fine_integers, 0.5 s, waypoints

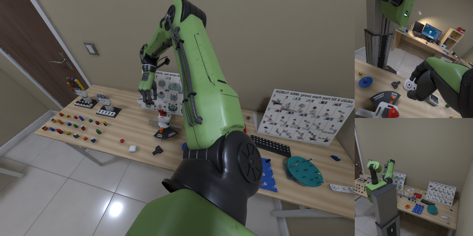R 442 -389 286, -18 5 -98, -18 98 8, 25, tips 14 24 125, 24 64 125, 6 64 125, -10 43 56. Base. Head -58 50. Camera 91 -66 695, 34 -54 -77, -85 -53 0
44151,-38893,28562,2845,-29520,-993,2521,1420,2380,12461,2391,6359,12485,604,6443,12533,-988,4309,5578,0,0,0,-10108,8729

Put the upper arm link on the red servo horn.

44562,-41123,24916,3005,-30695,-751,1039,1618,3679,12161,2281,5862,12358,623,5901,12332,-987,4317,5580,12,0,-1,-10105,8728
